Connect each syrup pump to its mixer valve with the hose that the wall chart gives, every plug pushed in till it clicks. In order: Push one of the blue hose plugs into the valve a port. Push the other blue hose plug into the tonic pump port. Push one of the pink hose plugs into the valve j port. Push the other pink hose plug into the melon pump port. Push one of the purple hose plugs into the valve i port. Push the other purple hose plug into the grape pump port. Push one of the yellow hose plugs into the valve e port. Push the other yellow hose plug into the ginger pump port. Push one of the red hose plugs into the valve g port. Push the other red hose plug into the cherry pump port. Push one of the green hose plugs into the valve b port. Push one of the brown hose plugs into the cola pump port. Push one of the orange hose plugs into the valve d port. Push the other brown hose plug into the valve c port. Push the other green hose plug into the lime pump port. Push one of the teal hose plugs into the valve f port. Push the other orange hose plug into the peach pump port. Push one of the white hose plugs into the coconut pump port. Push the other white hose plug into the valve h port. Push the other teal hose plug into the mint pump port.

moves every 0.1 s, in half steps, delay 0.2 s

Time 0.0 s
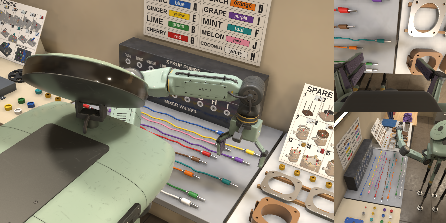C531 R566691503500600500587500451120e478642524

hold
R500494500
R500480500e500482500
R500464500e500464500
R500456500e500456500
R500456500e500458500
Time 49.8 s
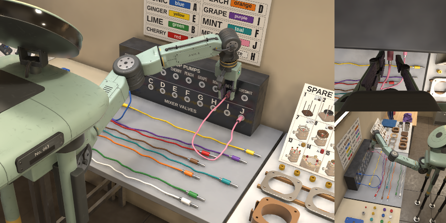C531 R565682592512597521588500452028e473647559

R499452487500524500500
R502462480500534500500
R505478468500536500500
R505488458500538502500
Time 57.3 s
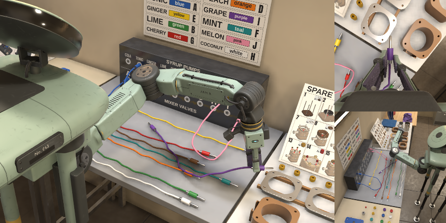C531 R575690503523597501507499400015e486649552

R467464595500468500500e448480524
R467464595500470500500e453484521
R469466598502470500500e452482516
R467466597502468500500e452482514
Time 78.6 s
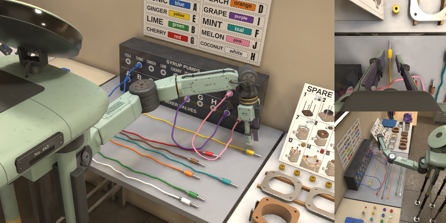C531 R585711558518598489447500415028e486670558

R500532500
R500526500
R500522500
R500516500
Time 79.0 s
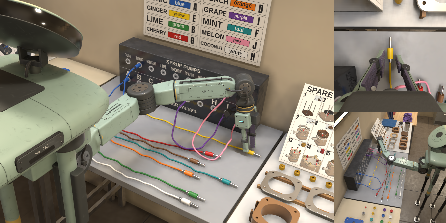C531 R585719558518598489448500415028e484673559

R498508500
hold
hold
R500502500500500500472
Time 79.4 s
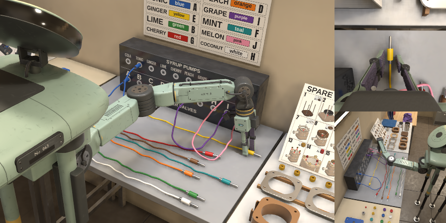C531 R585721558519598489448500415028e484674560

hold
hold
hold
hold
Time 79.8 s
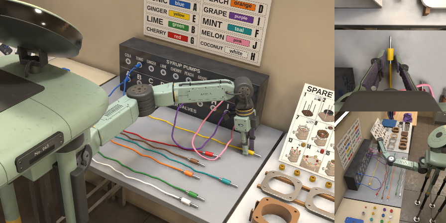C531 R585721558519598489448500415016e484674560

hold
hold
hold
hold
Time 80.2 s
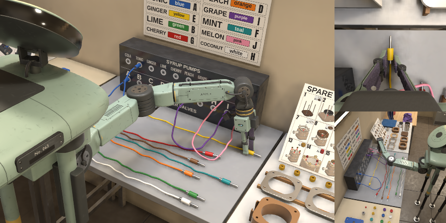C531 R584721558519598489448500415015e484674560

hold
R496480481
R488460459
R481448435500498500500e482474506
R475452417500494500500e482468506
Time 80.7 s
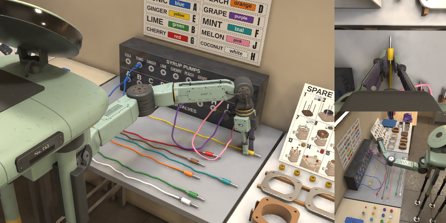C531 R584718555519598489448500415015e483673560

R471466406500492502500e485476505
R471478398498490502500e496486501
R470484391498488502500e500488498
R470488393498488502500e503482495
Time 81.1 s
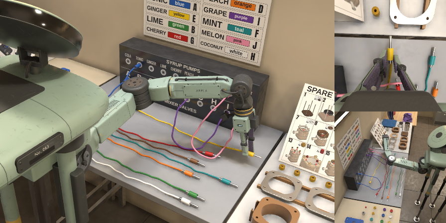C531 R578709536519598490452501412015e480667561

R470486393498490500500
R470484393500490500500
R469484395500488502500
R470486393498488502500e525472477
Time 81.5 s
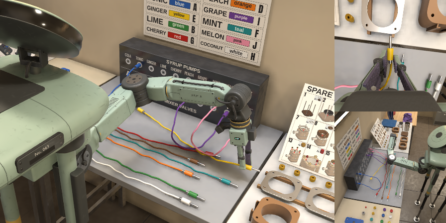C531 R571706513521597492460501408015e481663560

R471484396498488502500
R469484397498488502500
R469486397500490500500
R467486405500488500500e533470462
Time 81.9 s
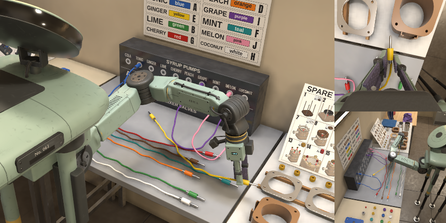C531 R564702489521598493469500405015e488658554

R458490450498482500500e503472486
R446496505498476500500
R441500555498472502500
R441502585500470502500
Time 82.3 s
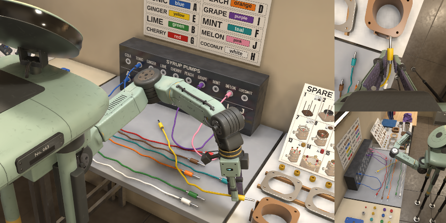C531 R556700474522597496480501402015e489652551

R441502596500470502500e408500556
R440502598500470500500e401498550
R440502598500470500500e401504544
R440504598500470502500e397508539
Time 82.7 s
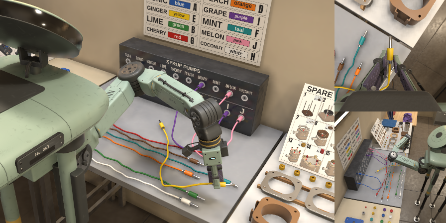C531 R543700492523597500503500400015e470653563

R443502596502472502500
R444498598502472502500
R450492598500472500500
R456486601502474500500e408506509
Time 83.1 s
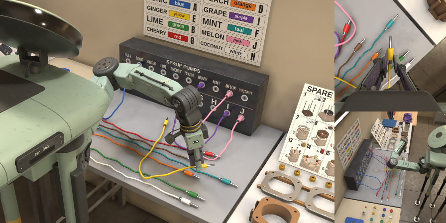C531 R530701513522597505525500403015e447656570

R462474602502476502500e418496501
R468466600502476502500
R475458599502478500500
R481452596500482500500
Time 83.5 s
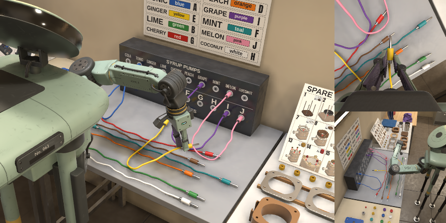C531 R521696535520597509543499410015e429657571

R481448598500484500500
R483448597502484500500
R483446597502482500500e480476490
R486448595502482500500e488472489
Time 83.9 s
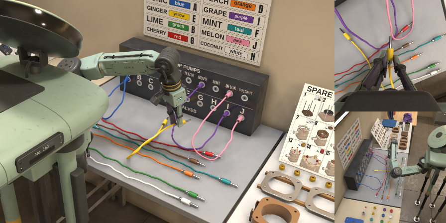C531 R516686557519598511555499417015e421656570

R485454599502482498500e491480492
R484466603502482498500e495488495
R484484605502484500500e498494498
R484504605502484500500
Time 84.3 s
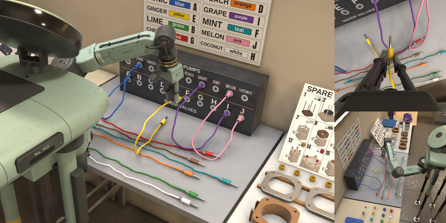C531 R512675579518597514566499425015e419651569

R487532599504482501500
R489558592504482501500
R489574579502482498500
R489584569502482498500e492538509
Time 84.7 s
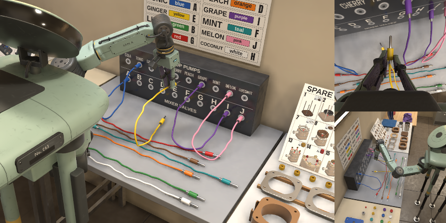C531 R509678601515597517575500434015e419655570

R492590558502484500500e492536507
R497584542502486500500
R501568523500490498500
R505544507500496498500
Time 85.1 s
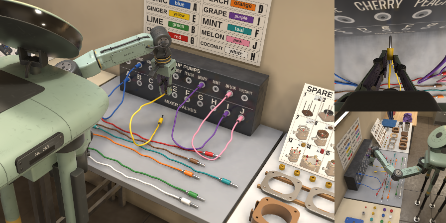C531 R506696615513597519583500444015e418663572

R502522500
hold
hold
hold
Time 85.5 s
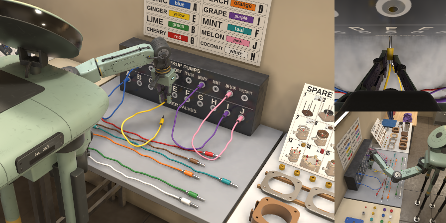C531 R507704617513597519585499447015e418667572

hold
hold
hold
hold
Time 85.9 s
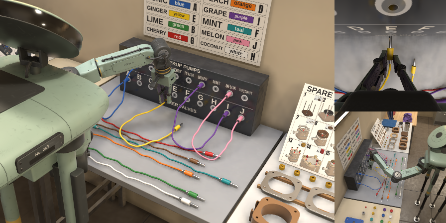C531 R507704617513597519585499447015e418667572

hold
hold
hold
R503502505
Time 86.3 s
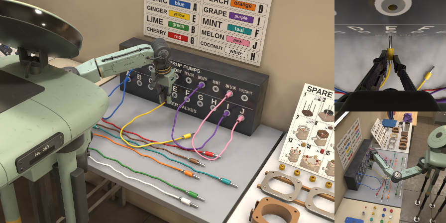C531 R507704617513597519585499447015e418667572

R505502507
R507502508
R506500509
R506500509
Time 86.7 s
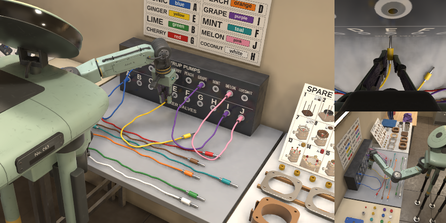C531 R508705618513597519585499447015e419667572

R504500509
R506500511
R506502509
R506500509
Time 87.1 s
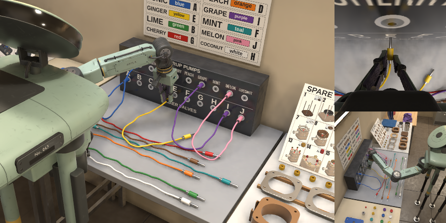C531 R509705620513597519585499447015e421667573

R506500511502498500500
R507500514
R509500516
R509502516
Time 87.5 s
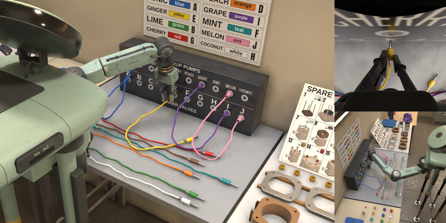C531 R510705622512597519585500447015e423667573

R509502516
R510502519e506492499
R510502521
R510504521
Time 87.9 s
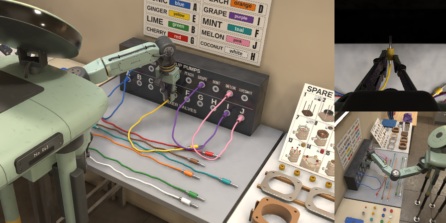C531 R511704623511598518585500447015e426666573

R510504521
hold
R505504513
hold
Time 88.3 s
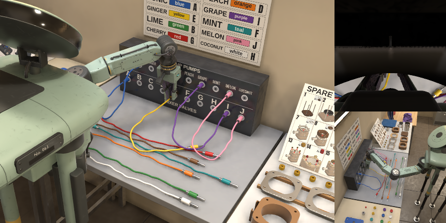C531 R512704625512598518585500447015e427666573

hold
R501504506
R500504502502500498514
R498504502502500498513
hold
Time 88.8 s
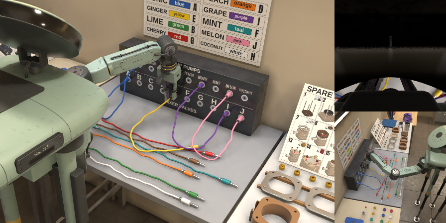C531 R512704625512597519585500447015e427666573

hold
hold
hold
R500494500
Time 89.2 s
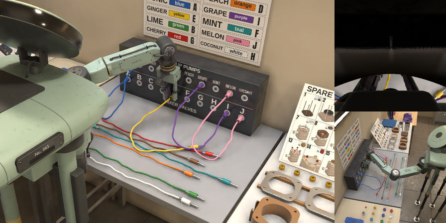C531 R512705625513597520585500447028e426666573

R498470498500502502500
R498442489498506502500
R499422467496514501500
R500412445495522503500e500452490
R501416429495524505500e499450487
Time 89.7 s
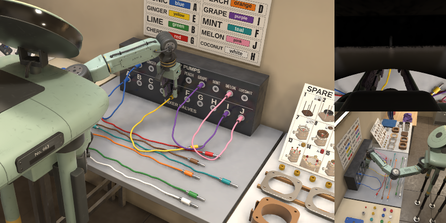C531 R512696623513598518583500444028e427662572

R503426419494524507500
R505440409494526507500
R507454399492526507500
R507474393492524507500e497486495
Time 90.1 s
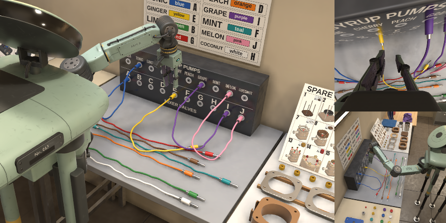C531 R512678607512598513572500430028e426653570

R505494389494524507500e490474490
R505512391494524507500e486472489
R505526389492526507500e493488494
R506542395492526507500e502506502
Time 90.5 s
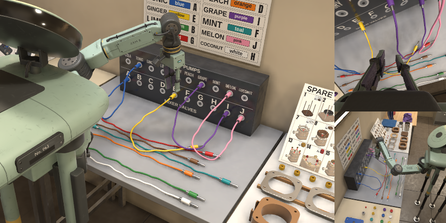C531 R513674584509599508557501418028e425648568

R505556401494524507500e509520508
R504572413494526507500e512532513
R504586435494526507500e513540515
R500596461496524507500e511550517
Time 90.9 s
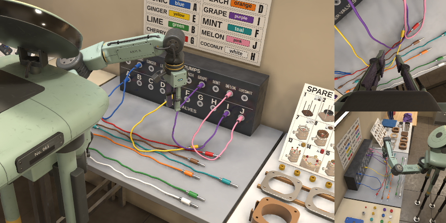C531 R514684561505600503541501409028e426651569

R499592485496520507500e505546513
R499570496497514503500
R498544498
R498522500500502500500
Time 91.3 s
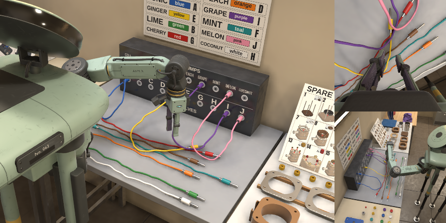C531 R514704554500600500525500403028e427660572

hold
hold
hold
hold
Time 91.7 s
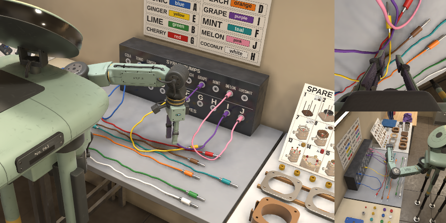C531 R514708554500600500523500403028e427662572

R490522498498502500490
R482544496498504500500
R484548499
R492540500500502500500
R498530500
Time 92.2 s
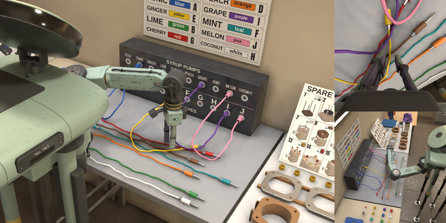C531 R511715554500600499521499402018e424667573

R500520500
R500510500
hold
hold
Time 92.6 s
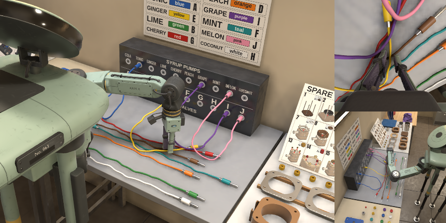C531 R511720554500600500521500402018e423669573

R500500500500500500482
hold
hold
hold
hold
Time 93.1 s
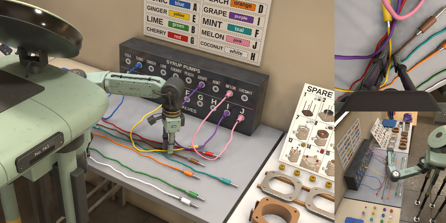C531 R511720554500600500521500402010e423669573

hold
hold
hold
hold
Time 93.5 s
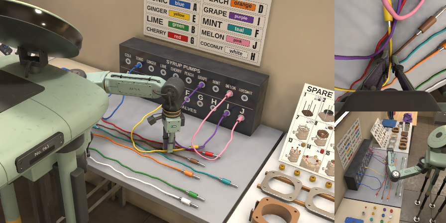C531 R511720554500600500521500402006e423669573

hold
R482488496e487486495
R465476492
R450476487
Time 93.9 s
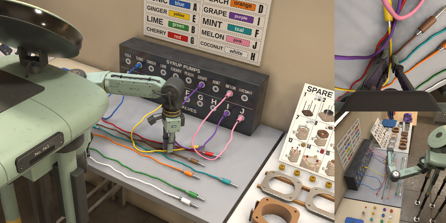C531 R511720554500600499521500402006e422668573

R441484481
R433488479
R433486479500502502500
R446478474500510502500e454492484
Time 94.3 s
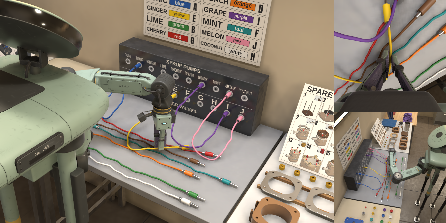C531 R499715550500600500521500402006e410667570

R464468466498520502500e474482488
R486460460500528502500e492454490
R505458458500534502500e515446495
R519464459498538500500e534468503
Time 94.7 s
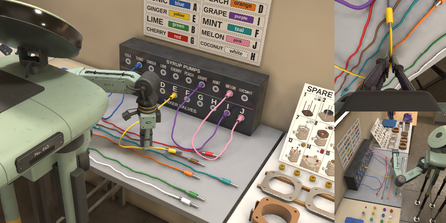C531 R489710544500600500511500401006e403662567

R524476462498536500500
R528488463500536500500
R530500464500538500500
R534512464498538500500
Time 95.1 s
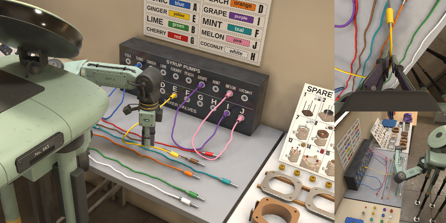C531 R493703535500600500483500401006e412658569

R533522470498536500500
R523536478500528500500e535514510
R511548488500520498500
R498554500500510498500
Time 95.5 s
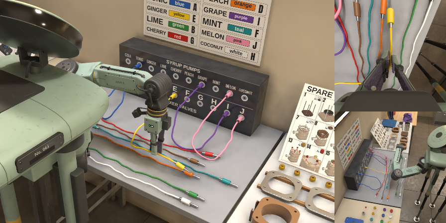C531 R499706528499600499457499410006e423661572

R489552506
R488540508
R493528505
R497514503500500500500
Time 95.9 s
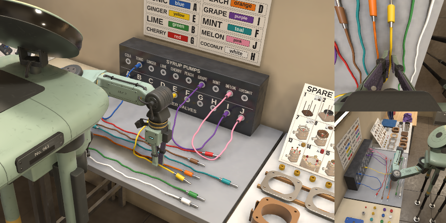C531 R499718528500600500451500413006e420667573

hold
hold
hold
R500500500500500500523
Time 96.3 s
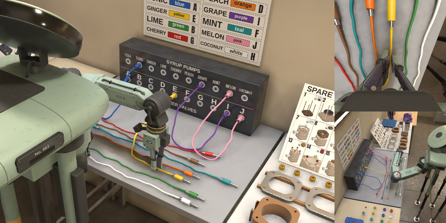C531 R498720528500600500451500413006e420668573

hold
hold
hold
hold
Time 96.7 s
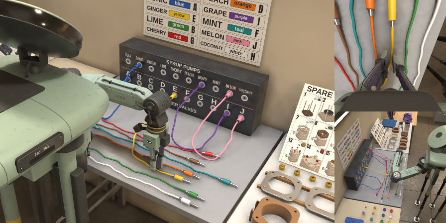C531 R498720528500600500451500413016e420668573

hold
R500486498498502498500
R503462497497502493500
R521450486494504489500e504488499
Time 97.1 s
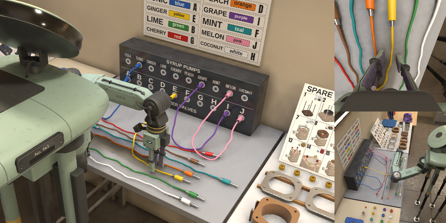C531 R498720528500600499451500413029e419668573

R554454467491506484500e538490504
R573464454489508483500e564494506
R574476452489506485500e564498506
R562482458490504488500
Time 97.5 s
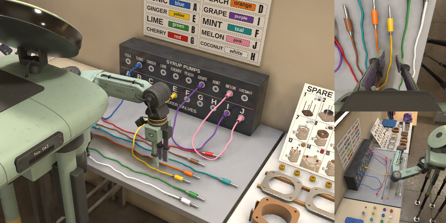C531 R506710523510599494447500415029e426666573

R543490472494504491500
R524496483497502493500
R509498494
hold
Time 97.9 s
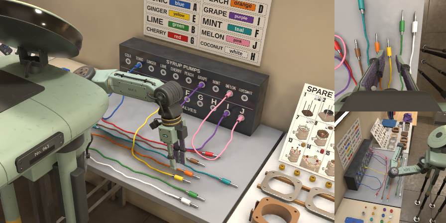C531 R518707516517598488444500417029e435666574

hold
hold
hold
R494518507498488500496
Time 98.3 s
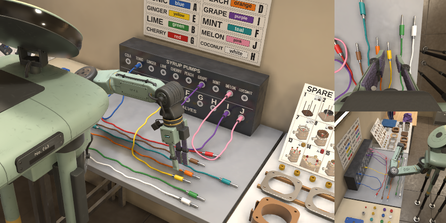C531 R518706515518598488445500417029e435666574

R489538512498480500500
R490544510500484500500
R495542505500490500500e485512501
R498536502
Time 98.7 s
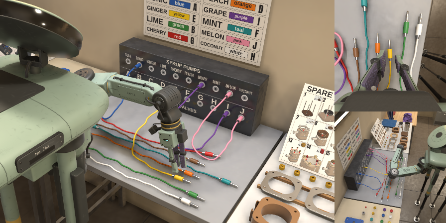C531 R517713517519598490453500412025e432670574

R498528502
R500522500
R500518500
hold
